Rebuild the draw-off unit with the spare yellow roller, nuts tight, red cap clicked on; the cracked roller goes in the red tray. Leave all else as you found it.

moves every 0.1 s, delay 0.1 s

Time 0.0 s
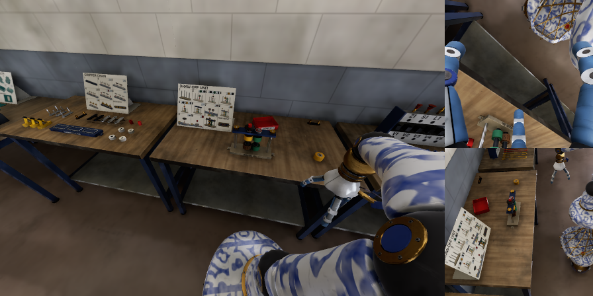C543 R587621314500600500400500492142t500418647i571541647m429541647e540533252

hold
R500498500
R500492500e500492500
R500484500e500483501
R500478500e500478500
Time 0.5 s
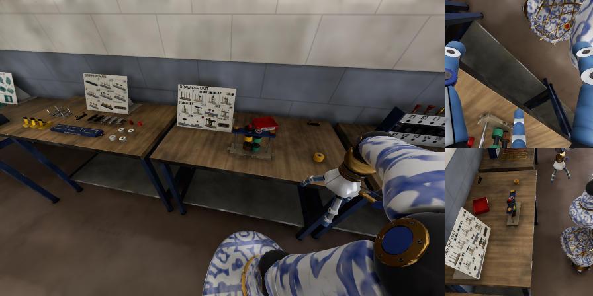C543 R587620314501600500400501492142t500418647i571541647m429541647e540533252

R500473500e500479498
R500475500e500479498
R500478500e500479500
R500479501e500479501
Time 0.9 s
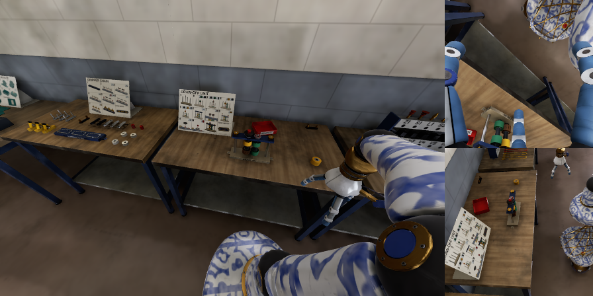C543 R587619314500600500400500492142t500418647i571541647m429541647e540533252

R500479500e500479500
R500479500e500479500
R500479500e500479500
R500480500e500479501
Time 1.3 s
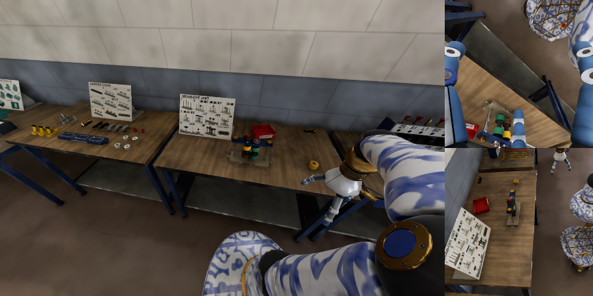C543 R587619314500600500400500492142t500418647i571541647m429541647e540533252

R500484500e500479502
R500491500e500484503
hold
hold
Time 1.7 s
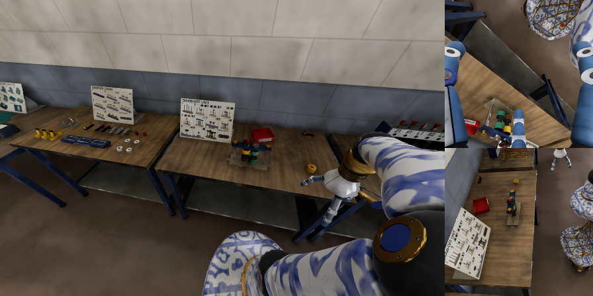C543 R587621314500600500400500492142t500418647i571541647m429541647e540533252

hold
hold
hold
B502502498
B509505491
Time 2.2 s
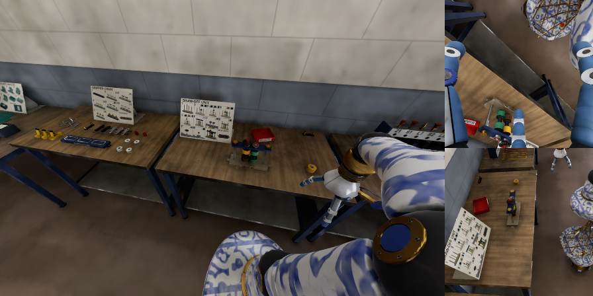C543 R587621314500600500400500492142t500418647i571541647m429541647e539533253

B518510483
B527516475
B534520467
B540522462
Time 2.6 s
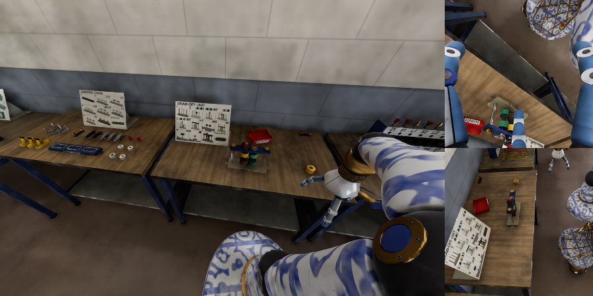C543 R587621314500600500400500492142t500418647i571541647m429541647e540533253

B545525458
B547526457
B547527456
B544525458
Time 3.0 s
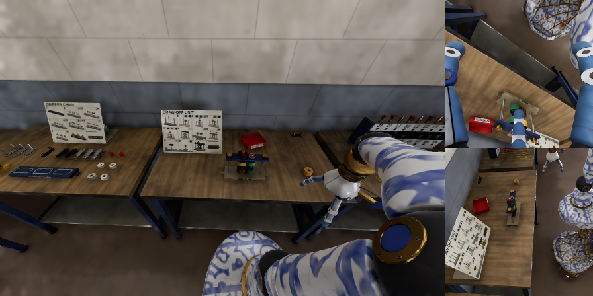C543 R587621314501600500400501492142t500418647i571541647m429541647e540533252

B542524460
B535520467
B528516474
B520512481
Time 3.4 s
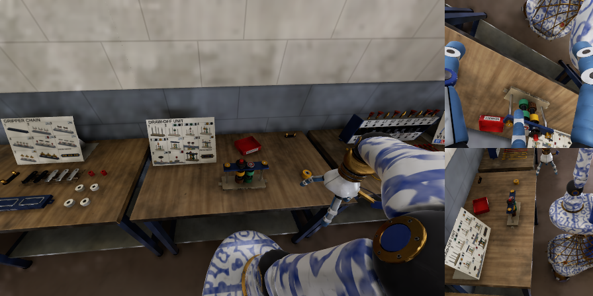C543 R587621314501600500400501492142t500418647i571541647m429541647e540533252

B511506490
hold
hold
hold
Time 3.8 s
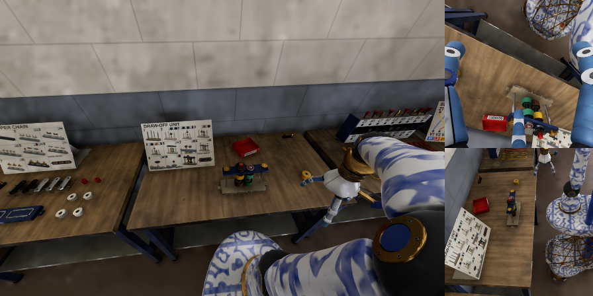C543 R587621314500600500400500492142t500418647i571541647m429541647e539533252

hold
hold
hold
hold
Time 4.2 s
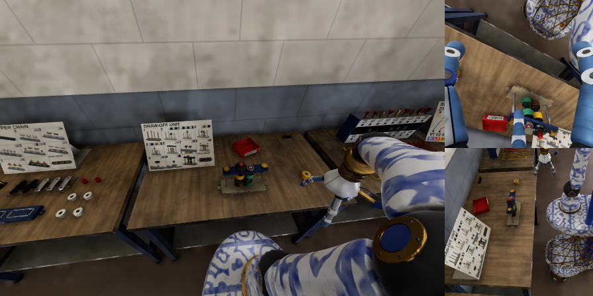C543 R587621314500600500400500492142t500418647i571541647m429541647e540533252

R499499501
R493498504500502500500t500506500i495497500m505497500
R485496508500504500500t500512500i490494500m510494500
R473492514500508500500i490494500m510494500
R463489519500510500500t500509499i491495499m509495499
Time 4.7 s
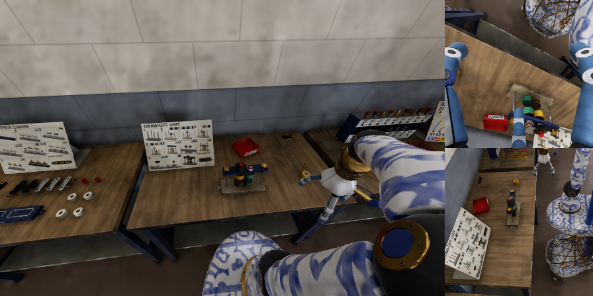C543 R582620317501600500400501496131t500426647i564537647m436537647e539533251

R458488522500512501500t500506500i491495500m509495500
R455487523500513501500t500506500i490495500m510495500
R454487524500513501500t500506500i490494500m510494500
R454487524500512501500t500507500i490494500m510494500
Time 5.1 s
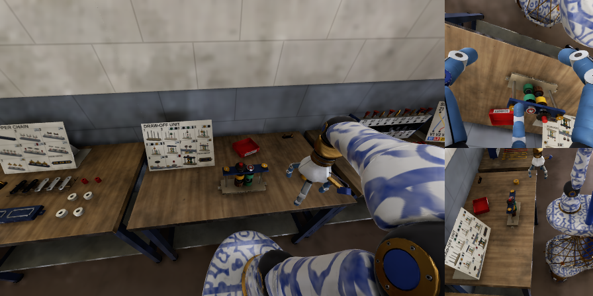C543 R564614326501600500401501514109t500435647i553531647m447531647e538533251

R455487525500512501500t500507500i490494500m510494500
R456488524500513501500t500508500i490494500m510494500
R455488524501513501500t500508500i490494500m510494500
R456488523501512501500t500509500i490494500m510494500
